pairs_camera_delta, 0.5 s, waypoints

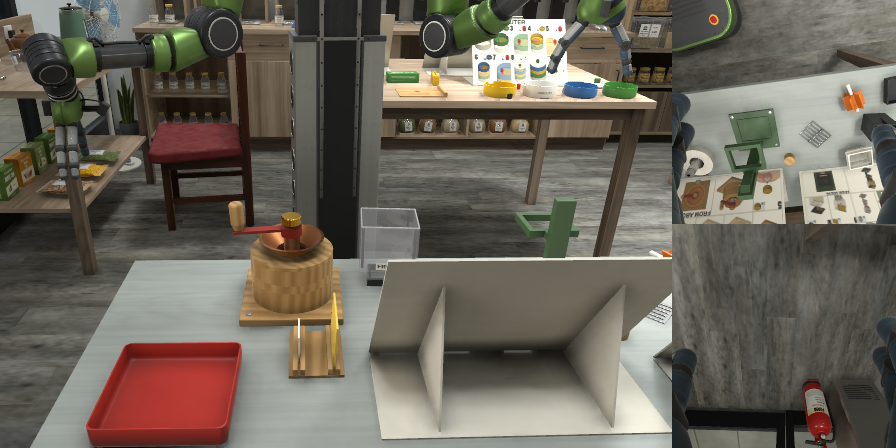R -557 -136 1234, -1 90 43, 18 43 -89, 126, tips 0 -75 146, 12 74 147, -12 74 147. L 526 -326 1188, -1 90 43, 98 9 -16, 126, tips 0 75 145, 12 -74 147, -12 -74 147. Base. Camera 1356, 1 -90 -43

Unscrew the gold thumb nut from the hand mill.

R: position x=+0 y=-1 z=+1 rotation rx=-0.2 ry=+0.0 rz=+0.0 | L: position x=+0 y=-1 z=+1 rotation rx=-0.4 ry=+0.0 rz=+0.5 | base forward=+60 left=-80 turn_left=-6.4
